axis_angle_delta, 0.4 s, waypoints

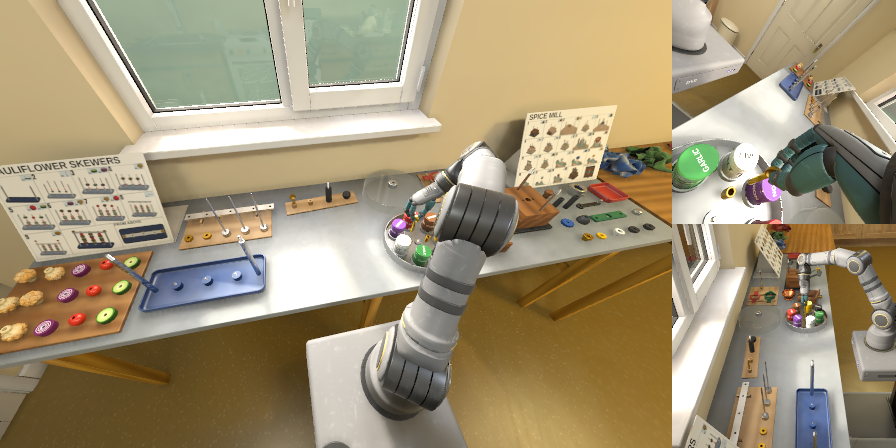R 415 -185 142, 1 0 -100, 13 99 0, 3, tips 12 31 104, 19 47 106, 4 47 105. Base. Camera 16 142 636, 64 -13 -75, -20 -98 0

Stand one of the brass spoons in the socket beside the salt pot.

position: -0.6 -0.8 -3.3; rotation: 0.04 0.19 0.98 2.5; gripper: 0.0; thumb: 0.2 0.8 -0.3; index: -0.1 -0.7 -0.3; middle: 0.0 -0.2 -0.1
base: 0.0 0.0 0.0
